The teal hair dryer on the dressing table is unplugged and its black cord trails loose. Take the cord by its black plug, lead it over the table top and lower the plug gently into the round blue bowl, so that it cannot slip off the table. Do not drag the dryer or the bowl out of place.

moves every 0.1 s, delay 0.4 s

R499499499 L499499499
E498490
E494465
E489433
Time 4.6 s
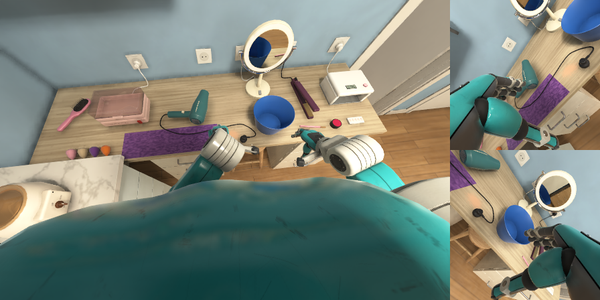C568 R553600292500600500488500599063t510492581i514569582m503570583r492570580l481569568e575563225 L499597294500600500512500401063t510508581i514431582m503430583r492430580l481431568e465582241 E493568

E485409
E484402
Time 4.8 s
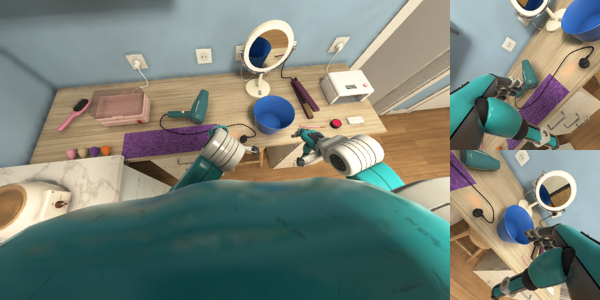C567 R553600292500600500487500599063t510492581i514569582m503570583r492570580l481569568e575563225 L498597294500600500512500401063t510508581i514431582m503430583r492430580l481431568e465582241 E493567

L499500498 E486416
E491446
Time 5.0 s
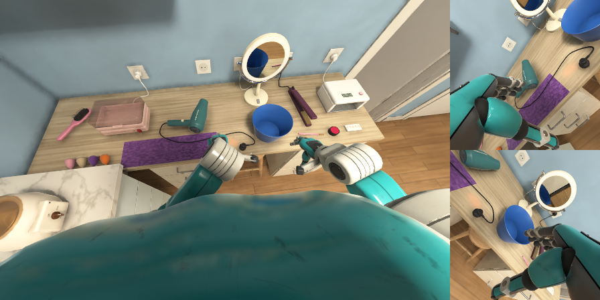C561 R551602291500600500486500599063t510492581i514569582m503570583r492570580l481569568e575565224 L497599292500600500514500401063t510508581i514431582m503430583r492430580l481431568e465584239 E492560

hold
hold
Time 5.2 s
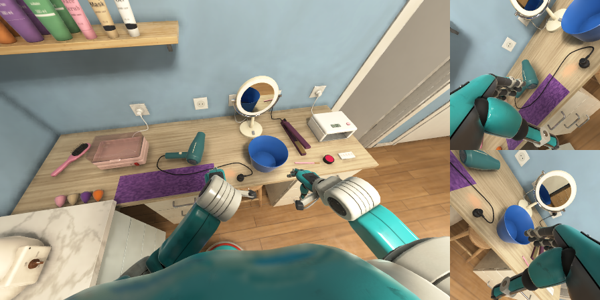C548 R549606290500600500482500598063t510492581i514569582m503570583r492570580l481569568e576570224 L495603289500600500518500402063t510508581i514431582m503430583r492430580l481431568e464588234 E490548

hold
hold
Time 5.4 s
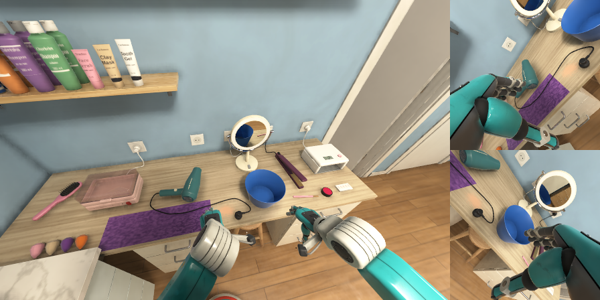C539 R548609289500600500480500598063t510492581i514569582m503570583r492570580l481569568e576573224 L494607287500600500520500402063t510508581i514431582m503430583r492430580l481431568e464591231 E488539

hold
hold
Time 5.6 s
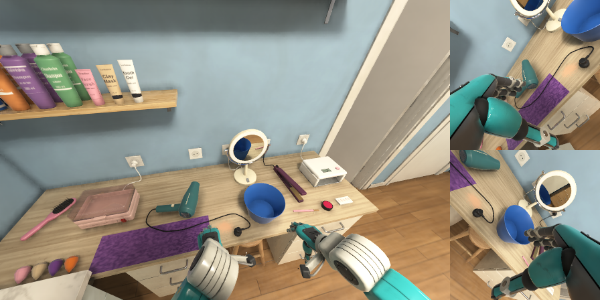C537 R547610289500600500479500598063t510492581i514569582m503570583r492570580l481569568e576574224 L493607286500600500521500402063t510508581i514431582m503430583r492430580l481431568e464592231 E488537

R494493505500501501500
R488486513500502502500
R481478523499503503500
R475472530499504504500
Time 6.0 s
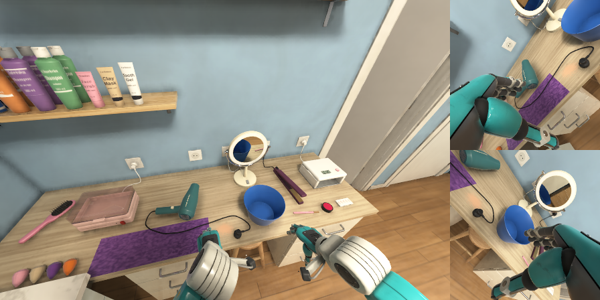C537 R547610289500600500479500598063t510492581i514569582m503570583r492570580l481569568e576574224 L493607286500600500521500402063t510508581i514431582m503430583r492430580l481431568e464592231 E488537

R472469533499505505500
R471468533499505505500
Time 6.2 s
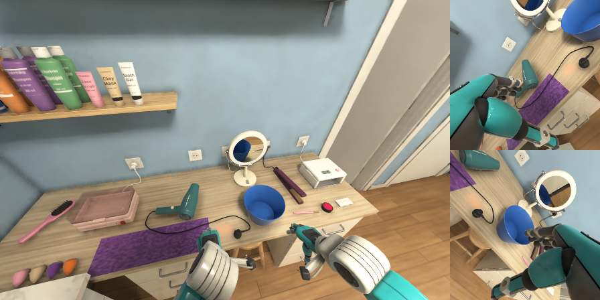C537 R546608291499600500480500598063t510492581i514569582m503570583r492570580l481569568e575575228 L493607287500600500521500402063t510508581i514431582m503430583r492430580l481431568e464592231 E488537

R470468532499505505500
R470468532499505505500
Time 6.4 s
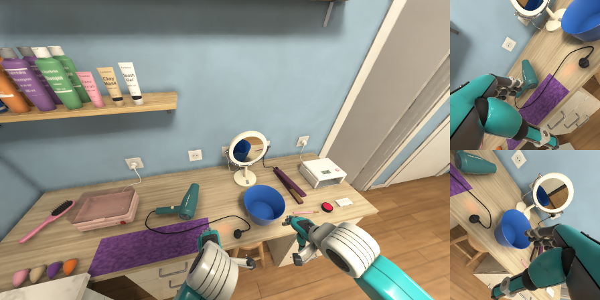C537 R542603297496600499483501598063t510492581i514569582m503570583r492570580l481569568e574578238 L493607287500600500521500402063t510508581i514431582m503430583r492430580l481431568e464592231 E488537

R471467531499505505500
R473467530500505505500
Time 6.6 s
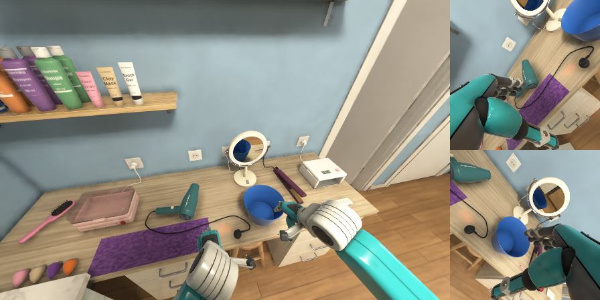C537 R536597304493600498486501599063t510492581i514569582m503570583r492570580l481569568e570579249 L493607286500600500521500402063t510508581i514431582m503430583r492430580l481431568e464592231 E488537

R474470529500504505500
R476473526500504504500
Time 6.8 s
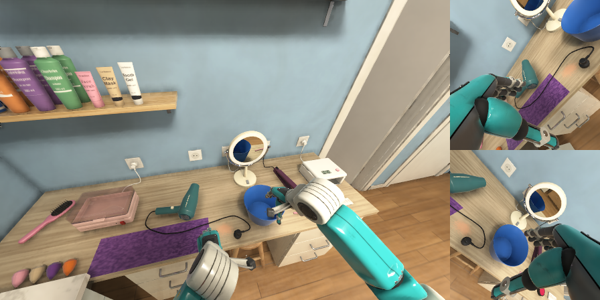C537 R531592309490599497489502599063t510492581i514569582m503570583r492570580l481569568e567579254 L493607286500600500521500402063t510508581i514431582m503430583r492430580l481431568e464592231 E488537

R482479519500503503500
R488486512500502502500
